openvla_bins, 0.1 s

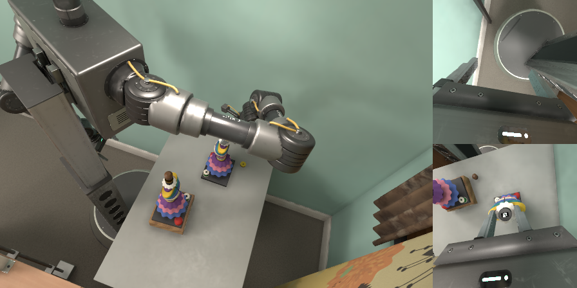R 37 -26 1128, -44 37 82, 32 -79 52, 39. L -554 26 1460, 27 47 84, -31 87 -39, 110. Base. Camera 1967, 9 -53 -84

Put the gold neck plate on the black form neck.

131 126 123 128 128 128 90 128 128 128 128 128 128 255 128 128 128
